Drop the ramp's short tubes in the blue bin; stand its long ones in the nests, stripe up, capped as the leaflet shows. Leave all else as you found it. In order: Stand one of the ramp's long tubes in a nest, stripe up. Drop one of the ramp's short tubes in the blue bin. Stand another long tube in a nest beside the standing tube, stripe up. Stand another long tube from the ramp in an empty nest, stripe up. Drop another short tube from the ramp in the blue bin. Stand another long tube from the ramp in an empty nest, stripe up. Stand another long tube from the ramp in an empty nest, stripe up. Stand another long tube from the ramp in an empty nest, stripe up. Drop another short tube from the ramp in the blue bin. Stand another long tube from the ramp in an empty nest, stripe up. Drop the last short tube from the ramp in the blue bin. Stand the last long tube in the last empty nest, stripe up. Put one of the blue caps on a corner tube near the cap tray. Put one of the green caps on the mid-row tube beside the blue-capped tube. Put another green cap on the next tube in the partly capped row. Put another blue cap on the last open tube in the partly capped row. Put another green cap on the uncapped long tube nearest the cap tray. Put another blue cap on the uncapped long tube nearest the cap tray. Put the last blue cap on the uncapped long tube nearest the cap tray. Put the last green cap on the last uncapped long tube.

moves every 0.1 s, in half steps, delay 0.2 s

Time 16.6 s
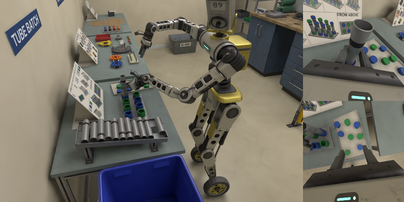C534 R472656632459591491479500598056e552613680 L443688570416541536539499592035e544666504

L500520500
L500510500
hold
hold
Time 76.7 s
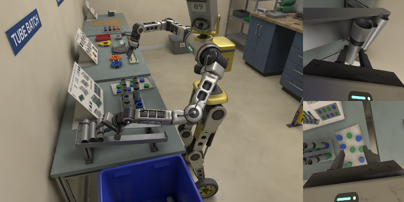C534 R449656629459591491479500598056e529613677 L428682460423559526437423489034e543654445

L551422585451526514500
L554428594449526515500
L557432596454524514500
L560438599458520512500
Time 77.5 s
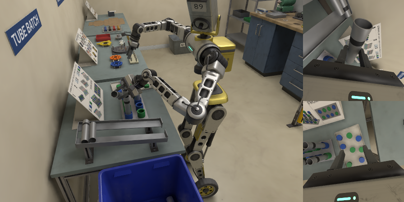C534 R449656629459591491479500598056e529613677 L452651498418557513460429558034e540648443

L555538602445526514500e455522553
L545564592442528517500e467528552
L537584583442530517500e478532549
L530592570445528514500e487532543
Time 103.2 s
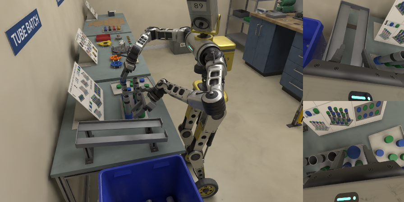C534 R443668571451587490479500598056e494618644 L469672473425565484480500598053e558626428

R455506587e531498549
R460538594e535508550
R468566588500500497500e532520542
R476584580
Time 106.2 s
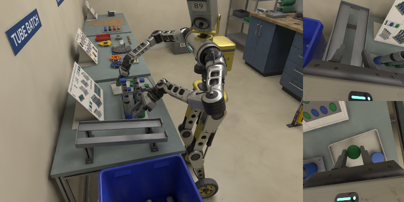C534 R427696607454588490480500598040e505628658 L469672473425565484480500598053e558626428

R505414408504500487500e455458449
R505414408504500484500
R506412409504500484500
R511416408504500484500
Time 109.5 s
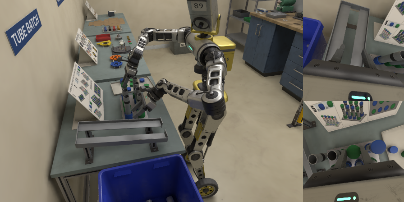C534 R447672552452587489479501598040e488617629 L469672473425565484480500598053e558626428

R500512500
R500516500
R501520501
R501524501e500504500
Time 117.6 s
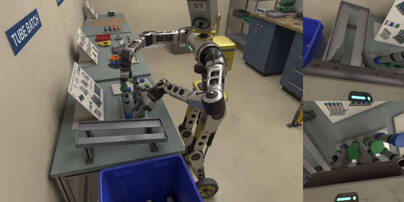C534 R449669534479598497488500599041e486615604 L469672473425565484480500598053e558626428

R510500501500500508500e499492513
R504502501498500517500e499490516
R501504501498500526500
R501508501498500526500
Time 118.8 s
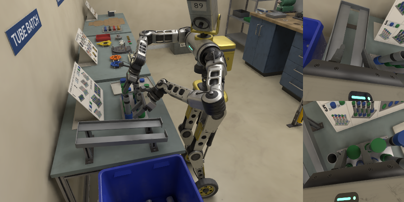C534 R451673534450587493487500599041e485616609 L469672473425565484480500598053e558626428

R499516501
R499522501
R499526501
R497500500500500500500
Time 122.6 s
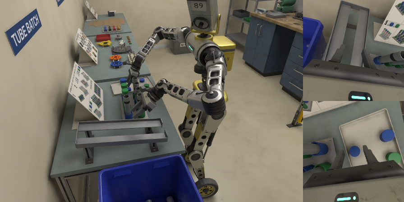C534 R446702604451587490479500598057e510625664 L469672473425565484480500598053e558626428

R499534499
R500520500
R500510500499500501460
R500504500499500501460
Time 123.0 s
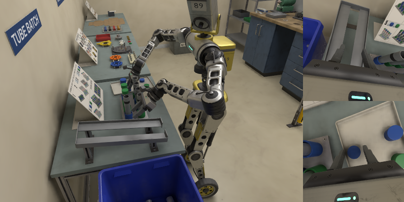C534 R445710604451587490479500598057e509629662 L469672473425565484480500598053e558626428

R500500500500500500460
R500500500500500500490
R500496500500500500490
R500482500500500500490
R501462499501500499500
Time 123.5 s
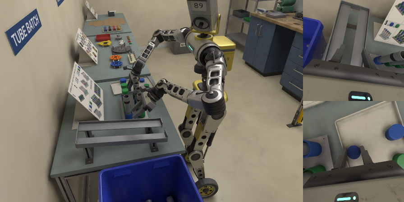C534 R445710604451587489479500598040e509629662 L469672473425565484480500598053e558626428

R507430490503500494500e499464507
R512404481503500489500e494454503
R518390467504500484500e489450497
R520388453504500482500e477452484
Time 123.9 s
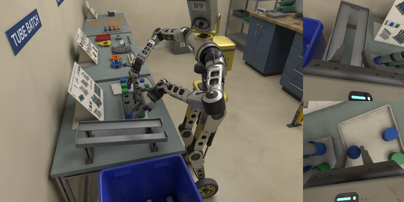C534 R447695601455589490479500598040e509622664 L469672473425565484480500598053e558626428

R520390439504500482500e464456465
R517396427504500482500e456452450
R511412411504500484500
R506430395503498486500
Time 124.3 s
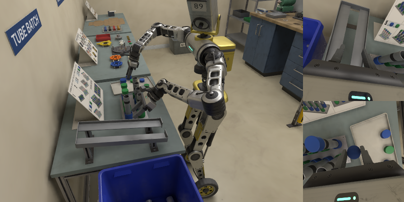C534 R451674591465593493479500598040e502612657 L469672473425564484480500598053e558626428

R502454383503500489500
R497474376501500493500e451480387
R496488371501500496500e462484383
R497498373501500496500
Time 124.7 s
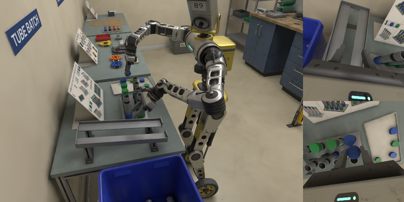C534 R452660567475597495479500598040e490606634 L469672473425565484480500598053e558626428

R497506373500500497500
R499514374499500499500
R502522380499500499500
R502524391499500499500e514514389
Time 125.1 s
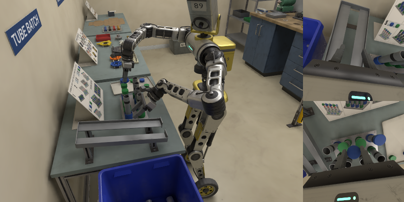C534 R451660539478598496479499598040e486607606 L469672473425565484480500598053e558626428

R502522419e516512416
R500516450e513510449
R498508479
R498502496500498500500
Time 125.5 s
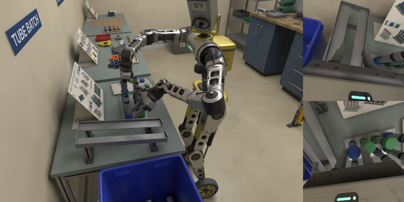C534 R452665517480598496479500598040e489610587 L469672473425565484480500598053e558626428

hold
hold
R500502500
R499506499500502500500
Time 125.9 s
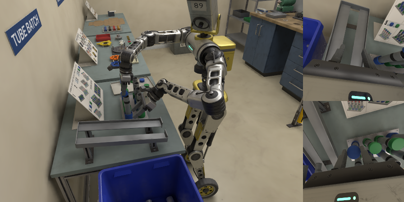C534 R452665516480598496478500598040e489610586 L469672473425565484480500598053e558626428

R497510500
R497510500
R500508500499500501500
R506504500
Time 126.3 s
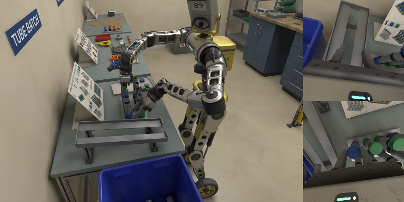C534 R452667516480598496479500598040e489611585 L469672473425565484480500598053e558626428

R509502503
R509500503500500503500
R509500503500500506500
R509500503499500507500
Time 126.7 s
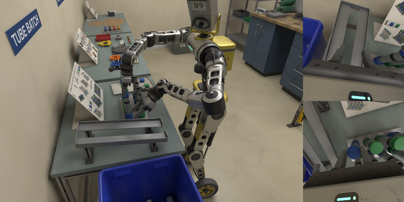C534 R454668516478597495479500598040e489611587 L469672473425565484480500598053e558626428

R507502501497500514500
R504504501495500523500
R503506500495500526500
R500506500495500523500
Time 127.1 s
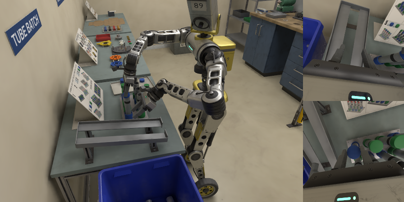C534 R455668517465593493479500598040e488610591 L469672473425565484480500598053e558626428

R500508500495500520500e499490507
R499510499497500514500e500494506
R497508500499500510500
R499510499497500506500
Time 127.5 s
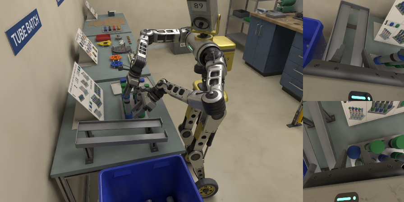C534 R455670517452587490479500598040e488609593 L469672473425564484480500598053e558626428

R500512500
R500512500
R499512501
R500516500
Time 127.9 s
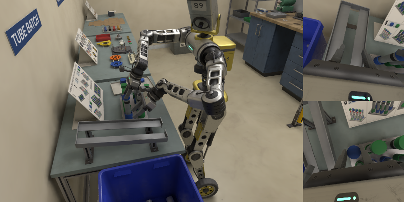C534 R454672517451586489479501598040e487610593 L470672473425565484480500598053e558626428

R500520500
R499526501501500499500
R499530501
R499500499
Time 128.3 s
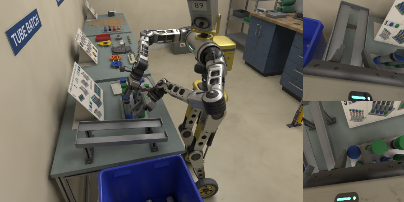C534 R454672517450586489479500598040e487610593 L470672473425564484480500598053e558626428

hold
hold
hold
hold
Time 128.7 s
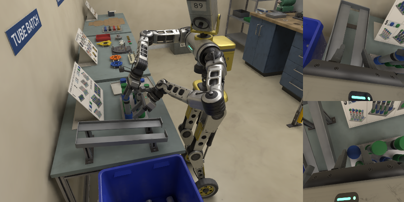C534 R454672516451586489479500598040e487610593 L469672473425565484480500598053e558626428

hold
R501502501500500500516
hold
hold
hold
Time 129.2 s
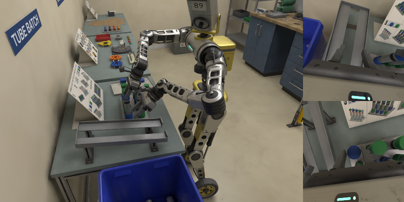C534 R454672517450586489479500598056e487610593 L469672473425565484480500598053e558626428

R499492501
R500474503
R501464525
R497466567
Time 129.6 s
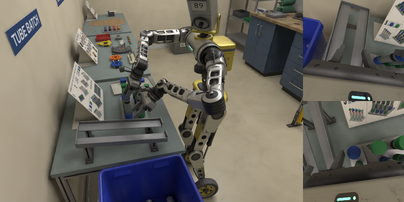C534 R454670517451586489479500598056e487609594 L469672473425565484480500598053e558626428

R495474603e492476601
R494484622e501476617
R494494627e511486624
R494500630e523496627
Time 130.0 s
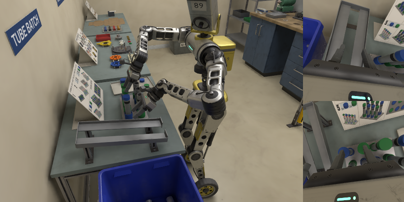C534 R454664537450586489479500598056e486604614 L469672473425565485480500598053e558626428

R494506630e532502620
R494512630e544506616
R493516629501500499500e555508613
R492522628
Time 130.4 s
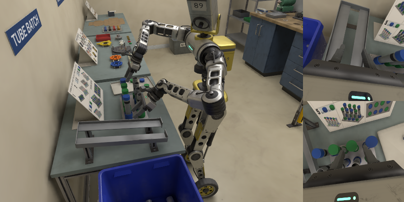C534 R452664562450586489479500598056e493604641 L469672473425564485480500598053e558626428

R493530626
R496542623
R497548619
R497556616e574522562
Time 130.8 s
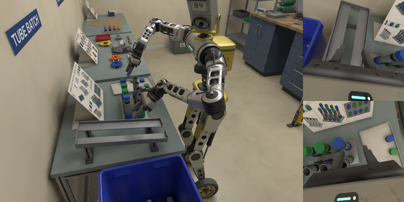C534 R451671594451586489479500598056e509609663 L469672473425565485480500598053e558626428

R498564612e569516547
R501570609
R501570603
R502568596
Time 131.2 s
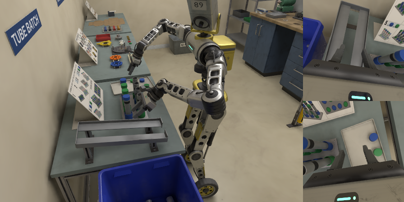C534 R450685619451586489479500598056e524614675 L469672473425565485480500598053e558626428

R505560579
R503544555
R499526533
R500512514
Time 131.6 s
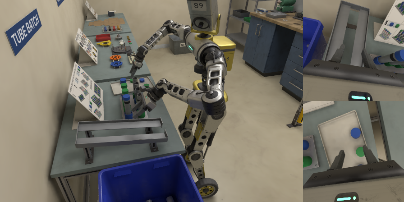C534 R451698636451586489479500598056e531617678 L469672473425565484480500598053e558626428

hold
hold
hold
R499522499
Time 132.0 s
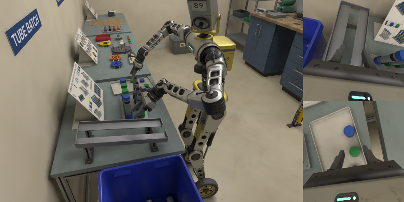C534 R451700638451587490479500598056e531617678 L469672473425565484480500598053e558626428

R500542497501500499500
R501544499
R500532500
R500520500
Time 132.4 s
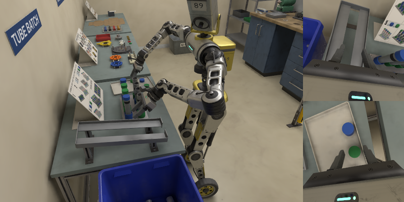C534 R451708638452587490479499598056e528619677 L469672473425565484480500598053e558626428

R500510500500500500460
R500504500500500500460
R500500500500500500460
hold
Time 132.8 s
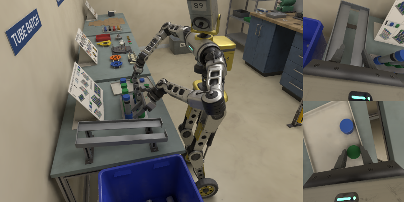C534 R451710638452587490479499598040e527620676 L469672473425565484480500598053e558626428

R500498500
R500486500
R500468494500500497500
R504454467502504483500e486480495
R510446438505508469500e456472480
R514438416506510464500
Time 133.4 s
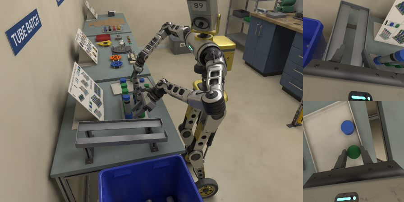C534 R451705637454588491480500598040e526618676 L469672473425564484480500598053e558626428

R513434405505508469500
R511426405504506479500
R508422408503504486500
R505418411e454462456
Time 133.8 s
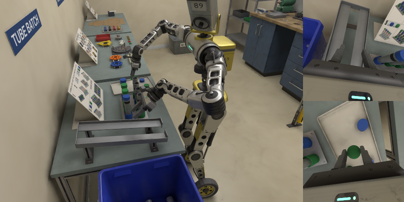C534 R454688616476597497487500599040e514612668 L469672473425565484480500598053e558626428

R504418412501500496500
R505424408
R509436401
R515458401
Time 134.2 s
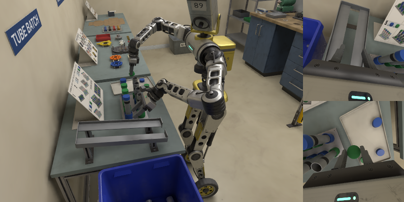C534 R455673598480598498487499599040e504604657 L469672473425564484480500598053e558626428

R519478405e462478436
R517496430e472488448
R512506456e484496468
R505506480
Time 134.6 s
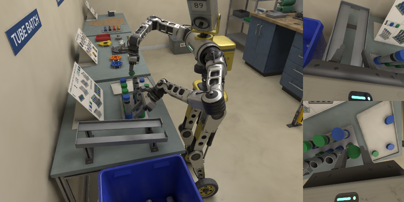C534 R459665576480598498487499599040e495599644 L469672473425565484480500598053e558626428

R501502496
hold
hold
hold
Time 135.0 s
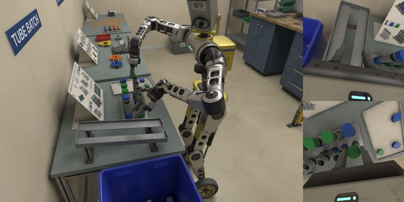C534 R460665573480598498487499599040e494599642 L469672473425565484480500598053e558626428

R503504500
R504508501499500501500
R504512501
R504510501
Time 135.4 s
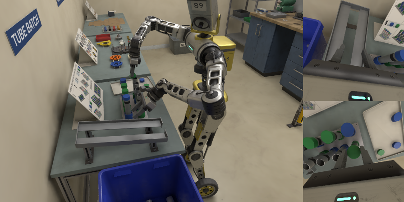C534 R460667573479598497487500599040e495600642 L469672473425565484480500598053e558626428

R507504501
R510500501
R510500501500500503500
R510500501499500507500
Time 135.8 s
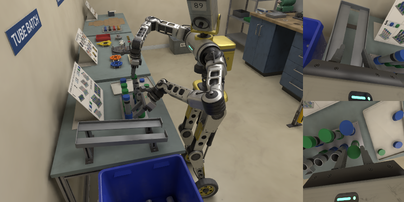C534 R462668574479598497487500599040e495600643 L469672473425565484480500598053e558626428

R510500501499500510500
R507502501498502517500
R503504500498502523500
R501506501498500523500
